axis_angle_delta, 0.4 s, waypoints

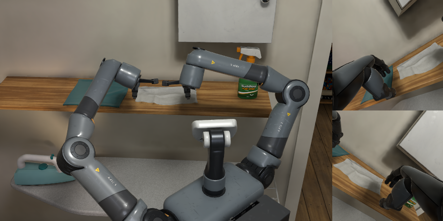R 440 -255 1418, 26 -25 -93, 64 -68 36, 44, tips 17 16 124, 26 77 125, 6 77 124, -15 77 121. L 584 -104 1416, 29 -19 -94, -79 50 -35, 44, tips 17 -16 123, 26 -77 124, 6 -77 124, -15 -77 121. Camera -562 665 2200, 65 -53 -54, -64 -77 -2

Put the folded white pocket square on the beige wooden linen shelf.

right position: 0.2 -0.2 -0.1; rotation: 0.55 0.83 -0.08 0.4; gripper: 4.4; thumb: 0.0 0.0 -0.1; index: 0.0 0.1 0.0; ring: 0.0 0.0 0.0
left position: 0.1 -0.2 0.0; rotation: 0.62 0.75 -0.22 0.5; gripper: 4.4; thumb: 0.0 0.0 0.0; index: 0.0 0.0 0.0; middle: 0.0 -0.1 0.1; ring: 0.0 0.0 0.0
